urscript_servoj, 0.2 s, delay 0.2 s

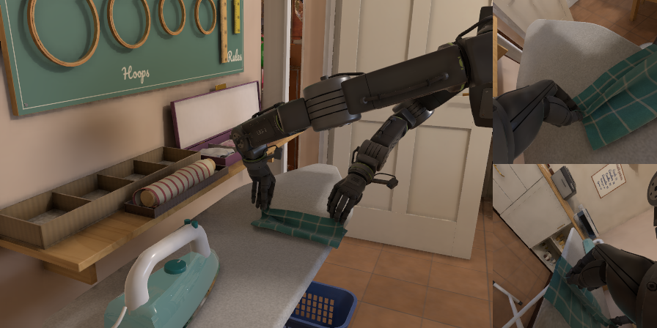R joints 48 21 -95 99 30 -20 1, 364 134 917, 27 34 -90, -6 94 33, 0, tips 11 36 105, 18 40 105, 4 41 105, -11 38 102, -23 40 92. L joints 71 22 -97 51 103 -64 -60, 563 152 920, -14 33 -93, -6 94 34, 0, tips 12 -35 105, 14 -46 106, 2 -38 105, -10 -39 102, -24 -40 92. Torso joints 869. Base. Camera 89 1080 1366, 47 -83 -30, -87 -50 0
servoj([0.8310, 0.3707, -1.6654, 1.7325, 0.5240, -0.3539, 0.0122]) # right
rq_move(255) # right
set_thumb([0.011, 0.036, 0.105]) # right
set_index([0.018, 0.040, 0.105]) # right
set_middle([0.004, 0.041, 0.105]) # right
set_ring([-0.011, 0.038, 0.102]) # right
set_little([-0.023, 0.040, 0.092]) # right
servoj([1.2341, 0.3880, -1.6884, 0.8947, 1.8043, -1.1141, -1.0474]) # left
rq_move(255) # left
set_thumb([0.012, -0.035, 0.105]) # left
set_index([0.014, -0.046, 0.106]) # left
set_middle([0.002, -0.038, 0.105]) # left
set_ring([-0.010, -0.039, 0.102]) # left
set_little([-0.024, -0.040, 0.092]) # left
set_torso([0.869])
set_base([0.000, 0.000, 0.0000])

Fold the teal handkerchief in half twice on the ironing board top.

servoj([0.8219, 0.4137, -1.6850, 1.7223, 0.5201, -0.2752, -0.0106]) # right
set_thumb([0.015, 0.061, 0.094]) # right
set_index([0.016, 0.029, 0.099]) # right
set_middle([0.004, 0.035, 0.102]) # right
set_ring([-0.011, 0.039, 0.102]) # right
servoj([1.2188, 0.3293, -1.6968, 0.8389, 1.7846, -1.1070, -1.0369]) # left
set_thumb([0.015, -0.059, 0.094]) # left
set_index([0.016, -0.031, 0.100]) # left
set_middle([0.004, -0.032, 0.102]) # left
set_little([-0.023, -0.041, 0.092]) # left
